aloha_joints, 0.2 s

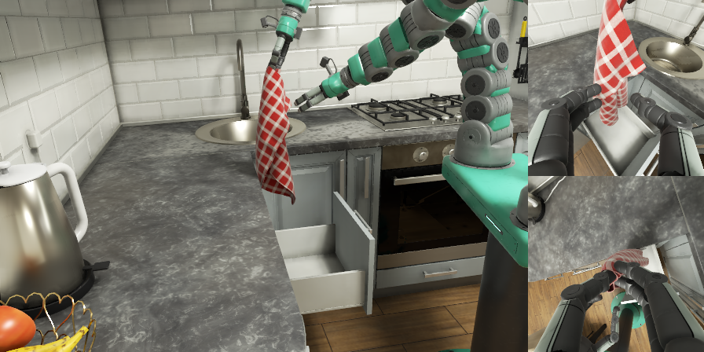R joints 50 5 -23 11 67 30 80, 696 -192 1182, 37 24 -90, -1 -96 -26, 0, tips 0 -7 145, 12 5 147, -12 4 147. L joints -38 2 16 32 44 -10 23, 601 -128 1082, 75 -43 -50, -50 -87 0, 40, tips 0 29 145, 12 -28 147, -12 -28 147. Camera 598 1085 1324, 11 -93 -36, -99 -9 -6
[-0.668, 0.029, 0.283, 0.566, 0.771, -0.167, 0.403, 0.32, 0.000, 0.029, 0.145, 0.012, -0.028, 0.147, -0.012, -0.028, 0.147, 0.873, 0.082, -0.402, 0.194, 1.169, 0.528, 1.393, 0.00, 0.000, -0.007, 0.145, 0.012, 0.005, 0.147, -0.012, 0.004, 0.147]

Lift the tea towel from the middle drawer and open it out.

[-0.668, 0.029, 0.283, 0.566, 0.771, -0.167, 0.403, 0.32, 0.000, 0.029, 0.145, 0.012, -0.028, 0.147, -0.012, -0.028, 0.147, 0.873, 0.082, -0.402, 0.194, 1.169, 0.528, 1.392, 0.00, 0.000, 0.010, 0.137, 0.012, -0.008, 0.141, -0.012, -0.009, 0.141]
